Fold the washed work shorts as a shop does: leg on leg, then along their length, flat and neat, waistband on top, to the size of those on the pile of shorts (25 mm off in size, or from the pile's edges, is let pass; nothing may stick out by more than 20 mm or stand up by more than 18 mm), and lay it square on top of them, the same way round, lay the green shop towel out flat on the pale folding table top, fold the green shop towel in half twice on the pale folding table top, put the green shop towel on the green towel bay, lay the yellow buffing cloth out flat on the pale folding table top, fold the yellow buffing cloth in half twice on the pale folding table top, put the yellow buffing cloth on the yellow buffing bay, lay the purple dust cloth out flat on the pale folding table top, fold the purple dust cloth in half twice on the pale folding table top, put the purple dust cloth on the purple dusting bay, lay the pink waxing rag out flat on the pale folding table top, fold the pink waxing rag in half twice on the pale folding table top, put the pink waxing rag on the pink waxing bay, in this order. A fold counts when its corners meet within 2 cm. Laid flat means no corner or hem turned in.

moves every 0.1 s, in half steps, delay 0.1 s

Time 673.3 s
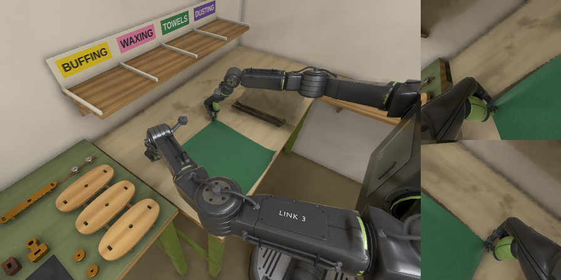C547 R503664433512597478415521548000t512543624i521550625m506545563r490543556l478542551e592604410 L458664371525597497573479435000t515462625i517450625m506455563r490457556l478458551e505598293

hold
hold
hold
L501494497
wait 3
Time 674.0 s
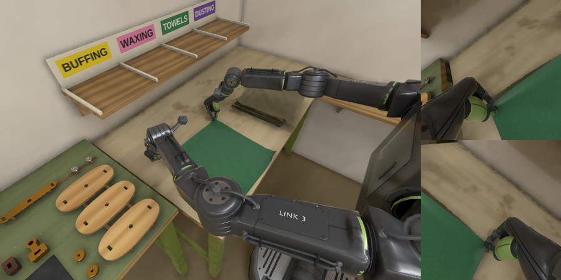C547 R503664433511597478415521548000t512543624i521550625m506545563r490543556l478542551e592604410 L458664371525597497573479435000t515462625i517450625m506455563r490457556l478458551e505598293

hold
Rt504509497i498489495r499500501 Lt501488496i502510496m500500501
Rt503496500i496501499m500499504r499500503l501498502 Lt501500498i500497500m500501505r500502504l500500502
Rt503482501i496517501m500500506r500498507l501499505 L503498497t500514499i498482501m500501509r500504506l501503505
Rt505478500i497524500m500498508r500497508l501498505 Lt500518500i498478500m500499508r500501505l501504506
R502498499t503481500i496523500m500499507r500498506l500499503 Lt499517500i498481499r500500503l501502506
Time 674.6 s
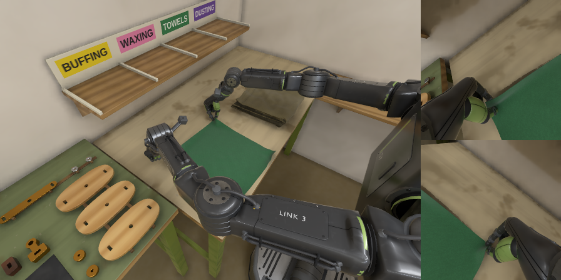C547 R503664433511597478415521548000t512537624i518554625m506544567r490542559l479541553e592604410 L458664371525597497573479435000t516464624i517444626m506456568r490459560l478459553e505598293

Rt501491499i498511499m500500505r500499503l500500502 Lt500508500m500500502r500500502
Rt500497500r500500502l500500502 Li500497500r500500502
Ri500499500 Lm500501501r500500502
R504496499l500500502 Lm500501502r500500502
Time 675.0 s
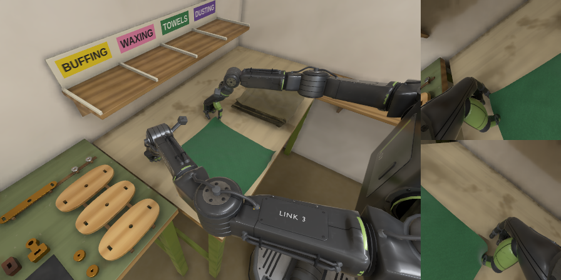C547 R503664434512597478415521548025t515519624i515575625m506544574r490540566l479540558e591604410 L458664371525597497573479435025t515480624i515425626m507456573r490460564l479461559e505598293

R504494499l500500501 L502496499i500501500r500500502
R504492500l500499501 L500494500
R504492500 L500494500
R508492503 L496494500
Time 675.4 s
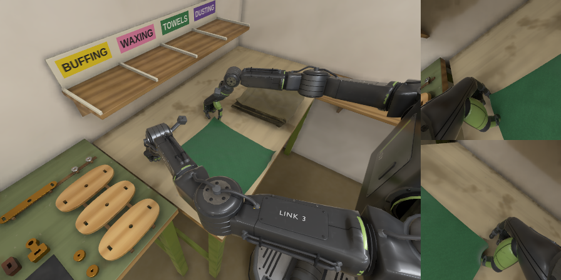C547 R503664434512597478415521548024t515519624i515574625m506544574r490540566l479539559e592603410 L458663371525597497573479435024t515480624i515426626m507457575r490460566l479461559e505598293

R512494508 L488496498
R514492514501500502500 L487492494501500502500
R515488516503500503500 L487488490501500504500
R514478514507500508500 L488476485504500509500
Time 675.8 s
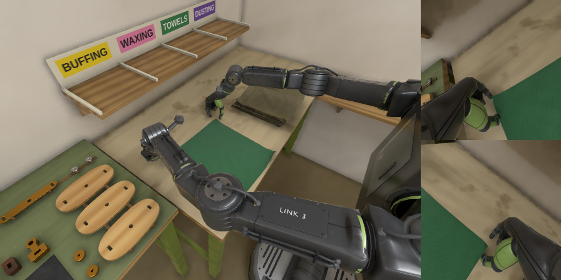C547 R505662437511597479415520549024t515519624i515574625m506544574r490540566l478539559e594603413 L454662370524597497573480435024t515480624i515426626m507457575r490460566l479461559e505598294

R515464511511500511500e540490536 L490462480506500515500e482474455
R517450506514500514500 L498450479506502521500
R517440500519500514500 L509442479507500523500
R517436493520498513500 L520438479507500523500
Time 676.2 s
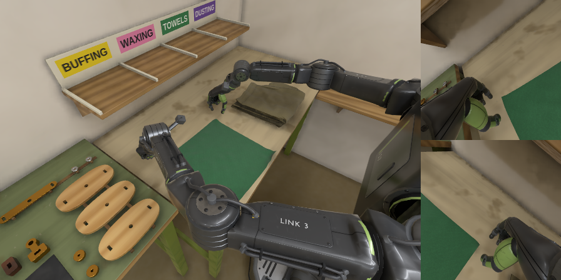C547 R508654439502599488414508550024t515519624i515574625m506544574r490540566l478539559e602601419 L453655367512599501574492434024t515480624i515426626m507457575r490460566l479461559e502593285

R519436488520498512500 L525438477504500522500
R521442487517500510500 L526442479503500518500
R519450488512500508500 L524448484503500514500
R513468490506500504500 L519464488504500509500
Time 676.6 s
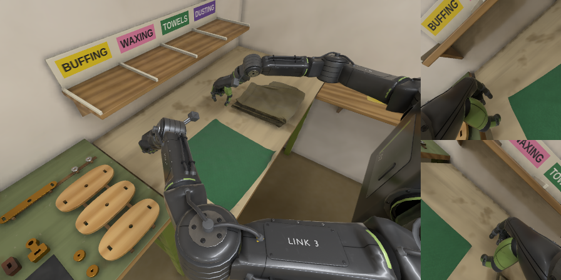C547 R512640437493600503413493550024t515519624i515574625m506544574r490540566l478539559e613597426 L457641363495600505575507434024t515480624i515426626m507457575r490460566l479461559e499584270

R507486495503500501500 L509482494
R504496499
R502498499
hold
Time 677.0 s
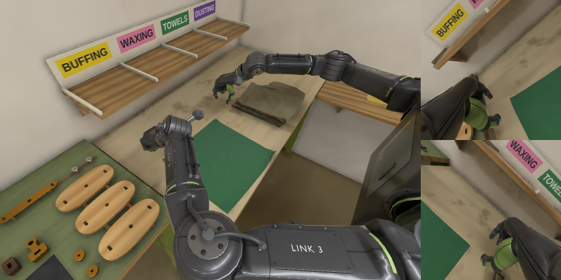C547 R512639437493600504414492549024t515519624i515574625m506544574r490540566l478539559e614596427 L458639362493600506575509434024t515480624i515426626m507457575r490460566l479461559e499584269

L504498499
hold
L504498499
hold
hold
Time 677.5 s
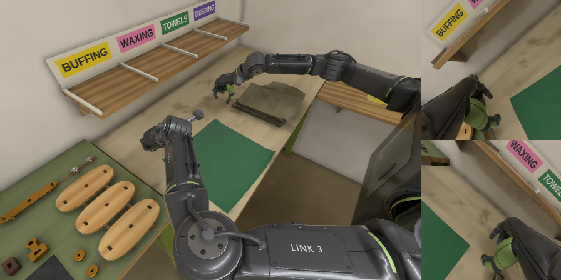C547 R512639437493600504413492549024t515519624i515574625m506544574r490540566l478539559e614596427 L458639362494600506575509434024t515480624i515426626m507457575r490460566l479461559e499584269

hold
B496501500
B484504498
B468508496
B457510495
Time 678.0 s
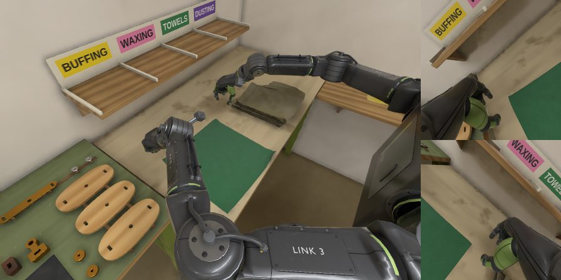C547 R515640435493600503414492550024t515519624i515574625m506544574r490540566l478539559e616596424 L460640361494600505574508434024t515480624i515426626m507457575r490460566l479461559e501584267

B454511496
B461509496
B475506497
hold
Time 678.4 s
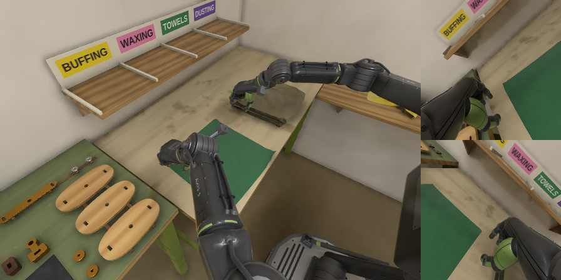C547 R530637419492600505414491551024t515519624i515574625m506544574r490540566l478539559e630596410 L475637346493600507573510433024t515480624i515426626m507457575r490460566l479461559e512584254

L492510512497500499500
hold
hold
hold
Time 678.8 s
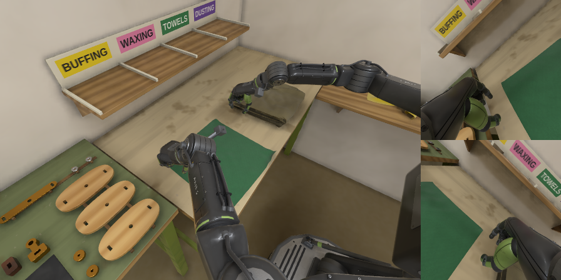C547 R528640421493600504414492551024t515519624i515574625m506544574r490540566l478539559e631596408 L473640348494600505573508433024t515480624i515426626m507457575r490460566l479461559e513584253

hold
hold
hold
hold
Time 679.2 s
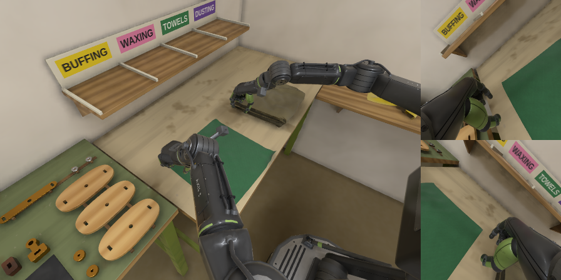C547 R529639420493600504414492551024t515519624i515574625m506544574r490540566l478539559e631596408 L474639347494600506573509433024t515480624i515426626m507457575r490460566l479461559e513584253

hold
R515500488501500502500t500491500i500510500 L516500492503502501500t500509500i500491500
R525504475501498504500 L530504484503502503500t500510500i500490500
R532508461505496507500 L542510477504502505500
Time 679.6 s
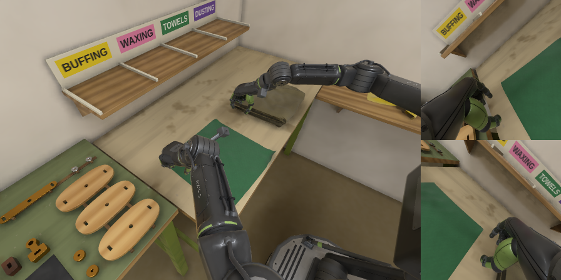C547 R531639419492600504414491551031t515515624i515579625m506544574r490540566l478539559e632597409 L476640346493600507573509432031t515485625i515421626m507457575r490460566l479461559e513584252

R537512453505496507500i500502500 L551514476507504506500
R543518444503496507500 L558516473507506506500
R547520438504496509500t500499500 L562516471507506506500
R548520438504494509500 L563516469507506508500e505512459
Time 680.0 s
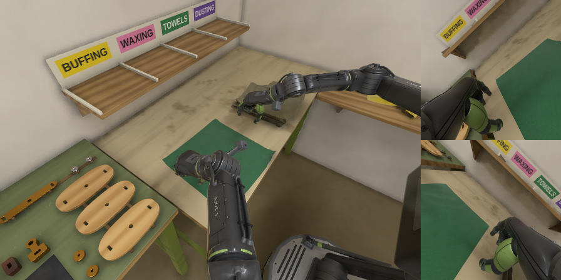C547 R539643408486599507414484548038t515510624i515584625m506544574r490540566l478539559e641600411 L487643341489599511570516430039t515490624i515416626m507457575r490460566l479461559e513587243

R548518438504494509500 L563518469507506508500
R551516439506494509500 L563520469509506507500
R554518442506496509500e539518502 L562526467507506506500
R553518443504496509500 L560520466507506506500
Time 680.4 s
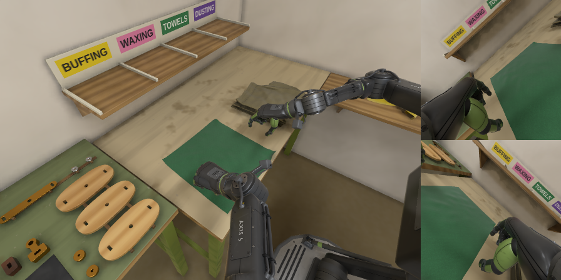C547 R549647395479597511413476543039t515510624i515584625m506544574r490540566l478539559e650605411 L500647334484597518566524429039t515490624i515416626m507457575r490460566l479461559e515590233

R552520441504494509500 L560518466507506506500
R544518448506494509500 L556512467507506508500e510514472
R538518455505496507500 L553510470507504506500
R530514462502498506500e515514494 L543508479506504504500
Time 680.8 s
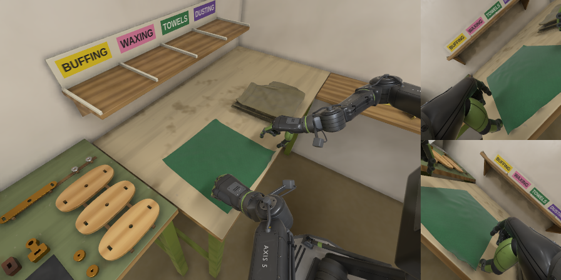C547 R559651384471595513414468539039t515510624i515584625m506544574r490540566l478539559e658610411 L512651327479595524561532428039t515490624i515416626m507457575r490460566l479461559e517595226

R525510471501498504500 L533508485
R514504486501498502500 L519504493501502502500
R507502495
hold
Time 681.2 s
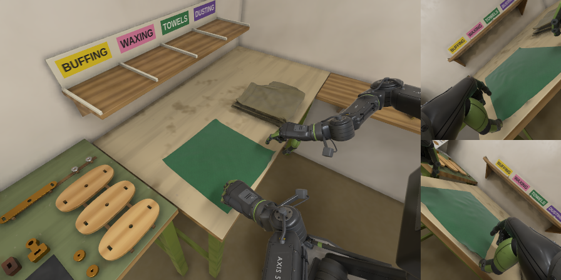C547 R563653379469594514414466538039t515510624i515584625m506544574r490540566l478539559e661612410 L518652325478594527559534427039t515490624i515416626m507457575r490460566l479461559e519597223

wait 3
L500498500
hold
L500498500
hold
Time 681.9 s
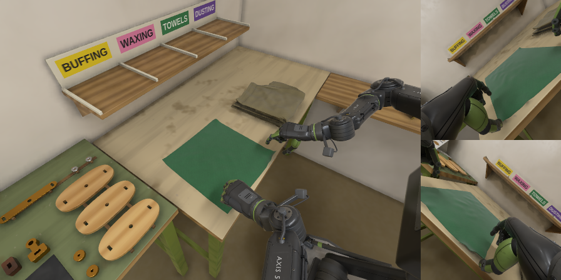C547 R563653379469594514414466538039t515510624i515584625m506544574r490540566l478539559e661612410 L517652325478594526559534427039t515490624i515416626m507457575r490460566l479461559e519597223

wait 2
R500502500499500496500 L501504497497500497500
R497508503497500493500 L499510498493500494500
R494516507494500485500 L495518498487500490500
R492522507492500480500 L492524497484500487500
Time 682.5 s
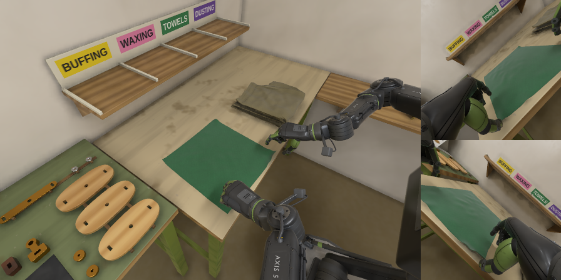C547 R563654379471595513413469538039t515510624i515584625m506544574r490540566l478539559e660612410 L517654325480595524560531426039t515490624i515416626m507457575r490460566l479461559e518597223

R493524509492500480500 L492526497481500486500
R495524509490500480500 L493524498481500484500
R495524509489500478500 L496526500481500484500
R496522506491500478500 L496526500483500485500
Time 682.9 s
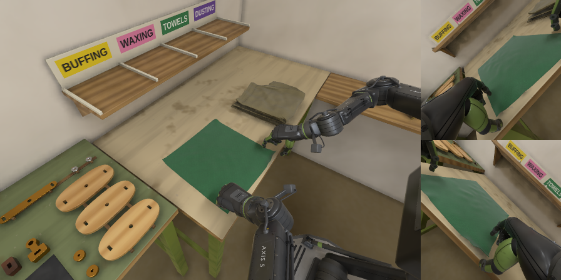C547 R562660381486599506409485540039t515510624i515584625m506544574r490540566l478539559e656611410 L516660324491599511563515423039t515490624i515416626m507457575r490460566l479461559e517595227

R498518505493500483500 L496520500487500488500
R500512504496502489500 L497512499491500493500
L501504497495500498500
R502500499499500498500
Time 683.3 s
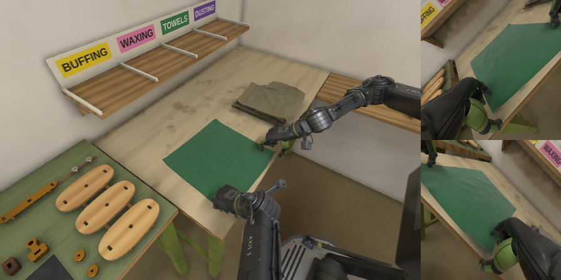C547 R561664382499600501409499541039t515510624i515584625m506544574r490540566l478539559e651610410 L515665323500600501563501423039t515490624i515416626m507457575r490460566l479461559e516594231

hold
hold
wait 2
R502500499 L500500500
L502502499
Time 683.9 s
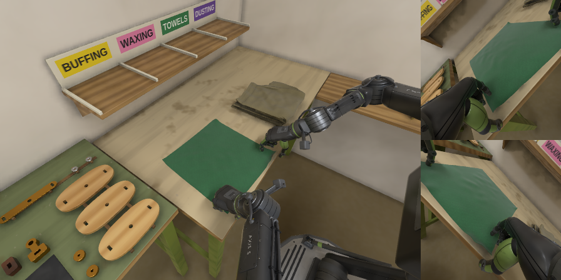C547 R561665382500600500409500540039t515510624i515584625m506544574r490540566l478539559e651610410 L515665323500600500563500423039t515490624i515416626m507457575r490460566l479461559e516594231

R502502499
L502500499
R502502499 L502500499
L502502499
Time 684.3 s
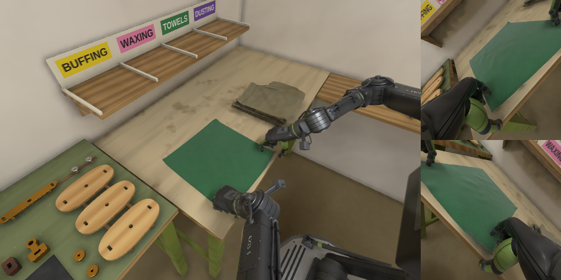C547 R561665382500600500409500540039t515510624i515584625m506544574r490540566l478539559e651611410 L515666323500600500563500423039t515490624i515416626m507457575r490460566l479461559e516594232

R504500499 L504502499
R510500494 L512502491
R518502486 L522502485
R521502483 L529502480i500502500
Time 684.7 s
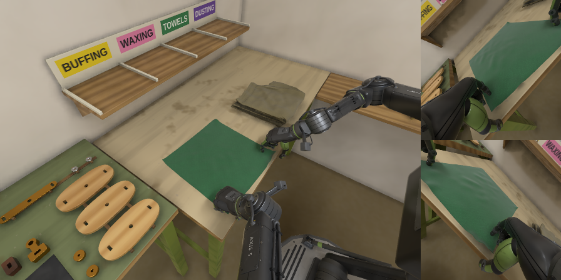C547 R562666381500600500409500541039t515510624i515584625m506544574r490540566l478539559e651611410 L516666322499600500563501423040t515490624i515414625m507457575r490460566l479461559e516595231

R524502484 L530500477
R524502484 L528500478
R524502484 L529502480i501503500
R524502484 L529502480
